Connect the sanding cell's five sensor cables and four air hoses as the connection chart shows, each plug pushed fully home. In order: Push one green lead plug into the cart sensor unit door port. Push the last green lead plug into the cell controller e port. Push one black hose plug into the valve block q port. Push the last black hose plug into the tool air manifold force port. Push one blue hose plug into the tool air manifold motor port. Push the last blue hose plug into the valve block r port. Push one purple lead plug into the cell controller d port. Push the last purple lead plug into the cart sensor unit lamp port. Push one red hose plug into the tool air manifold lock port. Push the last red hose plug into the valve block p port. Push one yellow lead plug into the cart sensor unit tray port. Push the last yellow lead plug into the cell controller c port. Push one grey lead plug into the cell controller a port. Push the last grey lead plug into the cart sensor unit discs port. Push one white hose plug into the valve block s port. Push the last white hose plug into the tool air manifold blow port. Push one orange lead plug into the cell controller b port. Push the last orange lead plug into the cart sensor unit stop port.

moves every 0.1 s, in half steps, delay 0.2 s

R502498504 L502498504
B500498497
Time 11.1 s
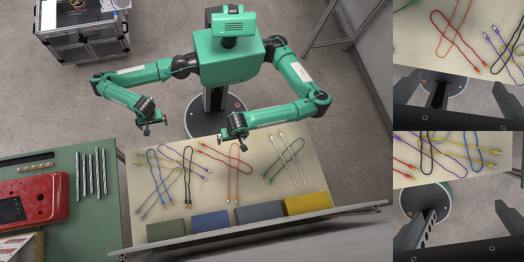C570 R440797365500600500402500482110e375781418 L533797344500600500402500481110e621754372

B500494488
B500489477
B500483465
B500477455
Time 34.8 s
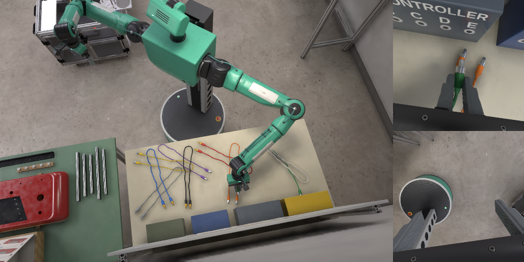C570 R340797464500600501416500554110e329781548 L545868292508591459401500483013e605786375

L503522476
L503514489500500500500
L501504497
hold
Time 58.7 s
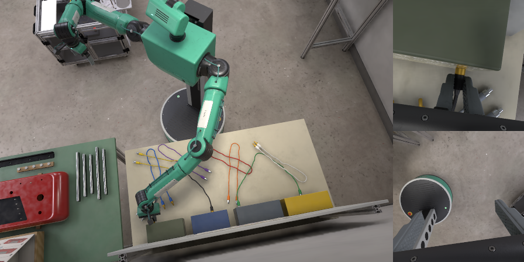C570 R340797465500600500416500554110e329781548 L430873258508591459402500482014e496792334

hold
hold
L505498493
L504498498496500500512
hold
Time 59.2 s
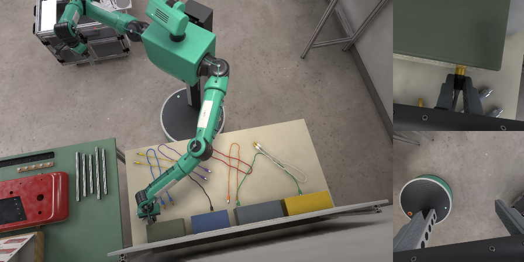C570 R340797465500600500416500554110e329781548 L430873258508591459402500482014e496792333

L504498500
hold
L502494504
L501486506
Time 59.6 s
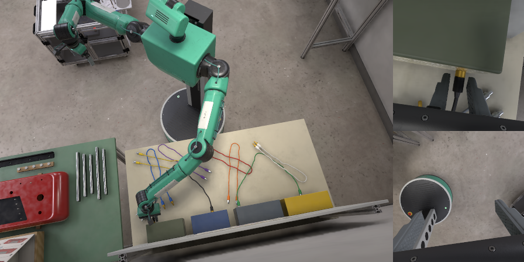C570 R340797464500600501416500554110e330780548 L431873257508590458402500482026e497792333

L501476511e501484497
L505462522e515468494
L513456541500496500503e532462492
L531468565503486501500e548464492
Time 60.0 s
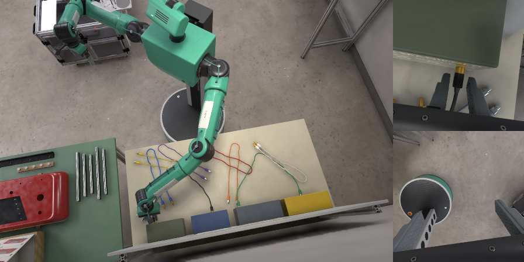C570 R340797465500600501416500554110e330780549 L430869259508590457402500482026e500787332

L549488585503476501500e558468493
L557502592500472500500e556480494
Re495512491 L557514587500472500503e546492497
L550528575503474501500e533504498
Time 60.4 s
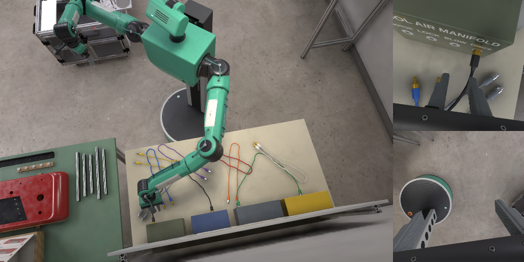C570 R340797465500600501416500554110e330780549 L438864274513590458404500470029e513780330

L544542560503476501500e520516498
L532542537502484499500
L519530517
L508514507
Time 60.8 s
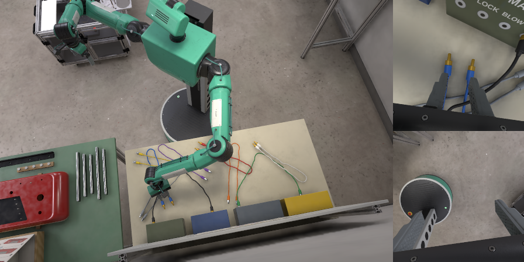C570 R340797465500600501416500554110e329780548 L448871289519590462411499454032e519781330

hold
hold
hold
hold
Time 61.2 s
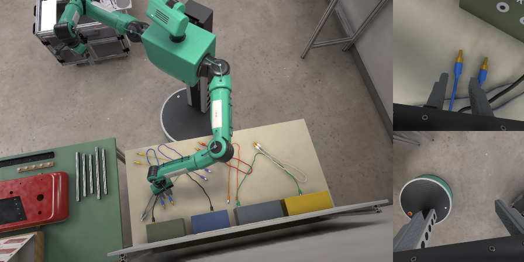C570 R340797465500600501416500554110e329780549 L449874290520590462412500453032e519782330

hold
hold
hold
hold
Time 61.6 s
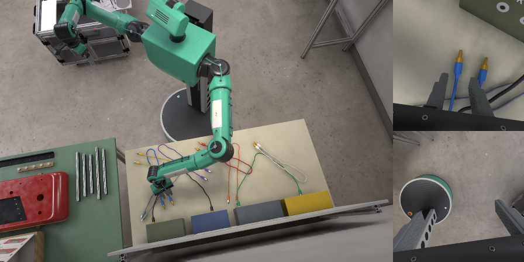C570 R340797465500600501416500554110e329780549 L449874290520590462412500453032e519782330

hold
hold
hold
hold
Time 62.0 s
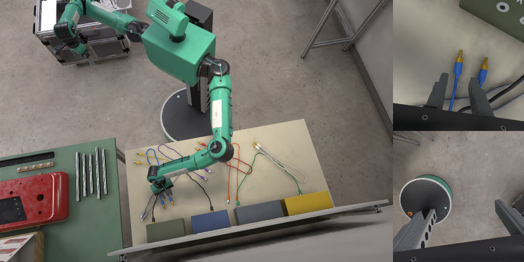C570 R340797465500600501416500554110e329780549 L449874290520590462412500453032e519782330

hold
hold
hold
hold
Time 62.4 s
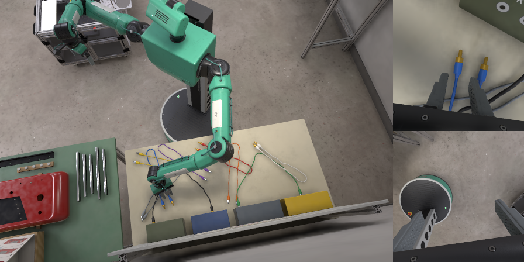C570 R340797465500600501416500554110e329780549 L449874290520590462412500453032e519782330

hold
hold
hold
hold
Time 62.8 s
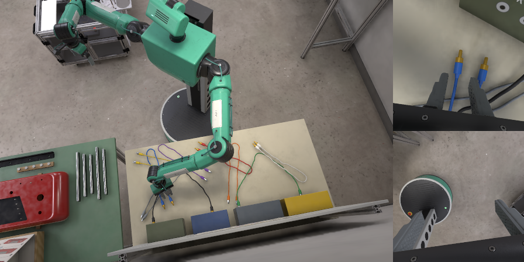C570 R340797465500600501416500554110e329780549 L449874290520590462412500453032e519782330

hold
hold
hold
hold
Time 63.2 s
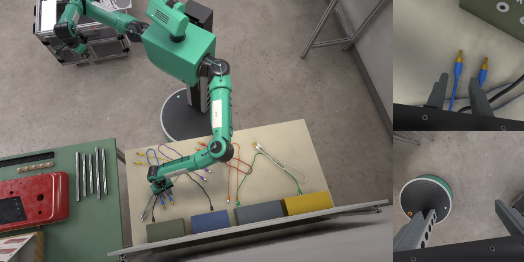C570 R340797465500600501416500554110e329780549 L449874290520590462412500453032e519782330

hold
hold
hold
L507524492501498502492
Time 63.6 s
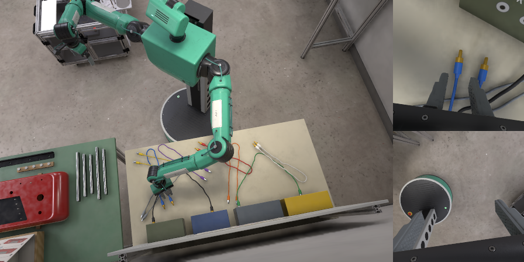C570 R340797465500600501416500554110e329780549 L449874290520590462412500453032e519782330

L513546482504496503500
L514552481
L512542484e489522501
L509526491
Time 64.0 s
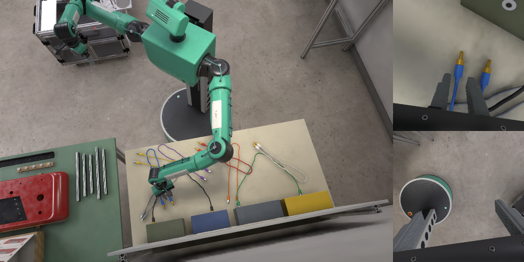C570 R340797465500600501416500554110e329780548 L451881288520591464413500451024e518787330

hold
L503500501
L503500501500500500476
hold
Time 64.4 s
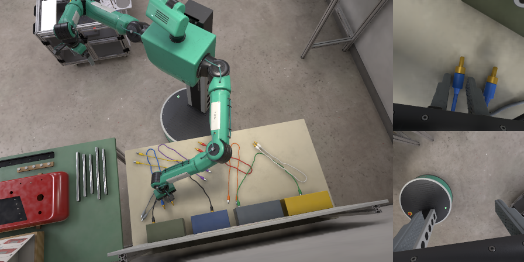C570 R340797465500600501416500554110e329780549 L452886286520591464413500451024e518789330

hold
hold
L503496501
L503484501
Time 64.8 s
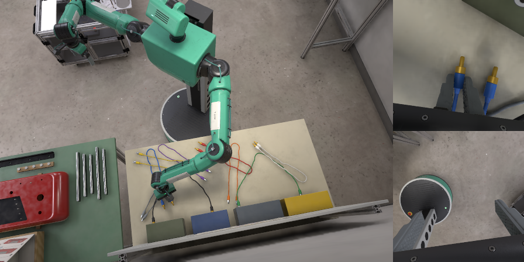C570 R340797465500600501416500554110e329780548 L452886286520591464413500451015e517789330

L503470501498502501500
L508450498498510501500
L516434496500518500500
L526430490500526500500e547458502
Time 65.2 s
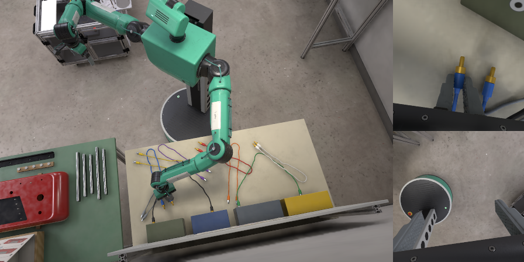C570 R340797465500600501416500554110e329780548 L452881286519591463412500453015e521785330

L533438482499534498500e553460505
L535462465497534499500e546482504
L532488450498528501500e534500504
L523512451500516500500e510508501
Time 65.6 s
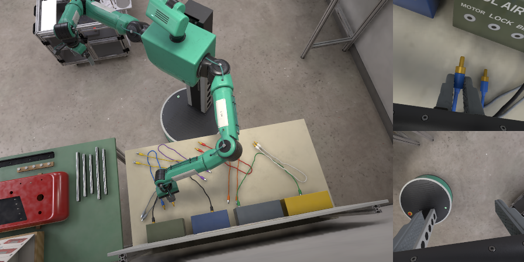C570 R340797465500600501416500554110e329780549 L457868282511591459404500473015e533778331

L515526460
L506524474
L504516486
hold
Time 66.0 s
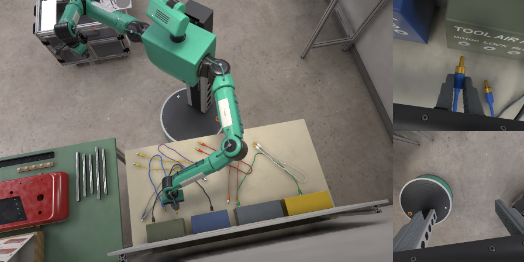C570 R340797465500600501416500554110e329781548 L461871272507591459401500483015e533780331

hold
hold
hold
hold
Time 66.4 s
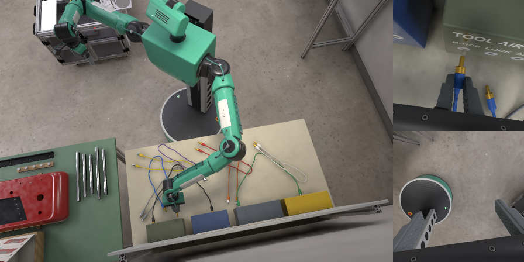C570 R340797465500600501416500554110e329780548 L462873271507591458401500483015e533781331

hold
hold
hold
hold
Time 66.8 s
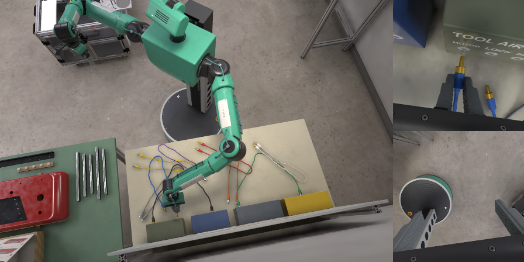C570 R340797465500600501416500554110e329780548 L462873271507591458401500483015e533781331

hold
hold
hold
hold
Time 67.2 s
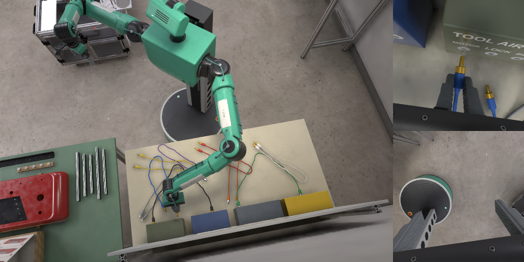C570 R340797465500600501416500554110e329780548 L462873271507591458401500483015e533781331

hold
hold
hold
hold
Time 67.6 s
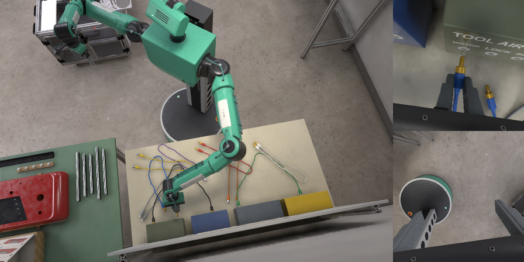C570 R340797465500600501416500554110e329780548 L462873271507591458401500483015e533781331

hold
hold
hold
hold
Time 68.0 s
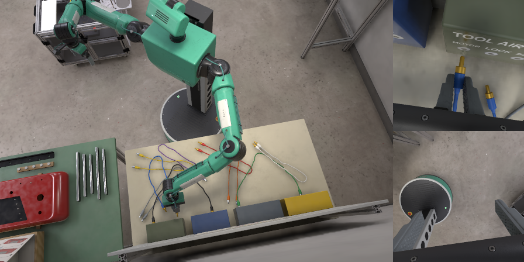C570 R340797465500600501416500554110e329780548 L462873271507591458401500483015e533781331

hold
hold
hold
hold
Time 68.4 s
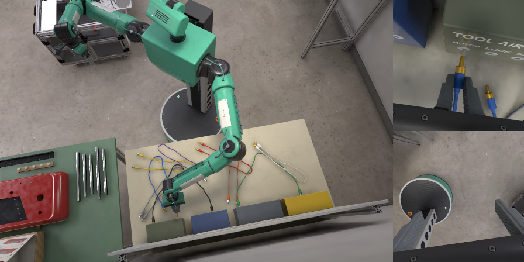C570 R340797465500600501416500554110e329780548 L462873271507591458401500483015e533781331

hold
hold
L502500499
L503500494
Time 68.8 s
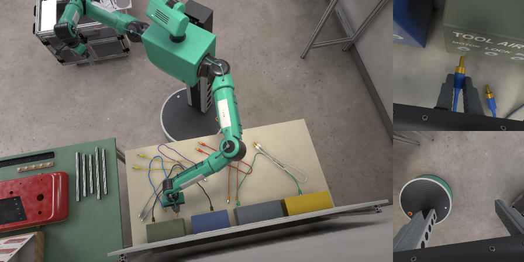C570 R340797465500600501416500554110e329780548 L462873271507591458401500483015e533781331

L504500491
L504500491
L503500494
L503498496
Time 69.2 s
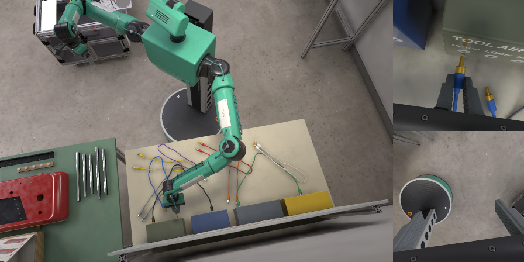C570 R340797465500600501416500554110e329780548 L462873269507591458401500483015e532782331

L503498494
L504498491
L504500491
L504498491
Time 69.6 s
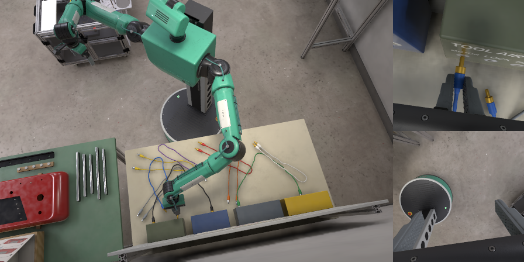C570 R340797465500600501416500554110e329780548 L462873268507591458402500483015e532782331

L505498488
L506500485
L506500483
L506500485
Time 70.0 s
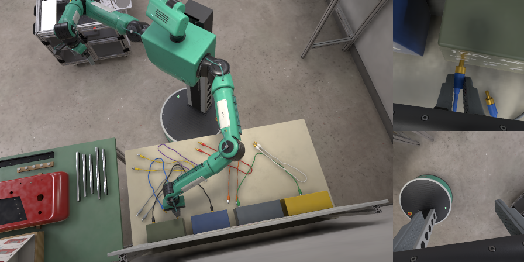C570 R340797465500600500416500554110e329781548 L462873266507591459401500483015e531783331

L506500481
L506500478
L507500476
L506500478
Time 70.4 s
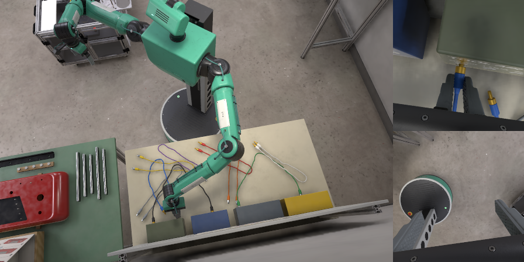C570 R340797465500600500416500554110e329781548 L463873265508591460402500483015e530783330

hold
hold
hold
hold
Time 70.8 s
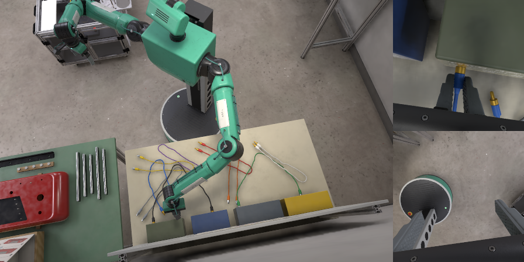C570 R340797465500600500416500554110e329781548 L463873264508591460402500483015e530784330

hold
hold
hold
hold
